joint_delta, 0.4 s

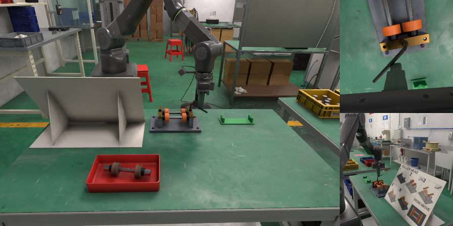R joints -46 59 66 0 55 -32, 534 393 109, 0 0 -100, -98 22 0, 0. Torso joints 532. Base. Camera 1335 141 504, -88 13 -46, 14 99 2

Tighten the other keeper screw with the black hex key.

R547459595499443337500 B500500500
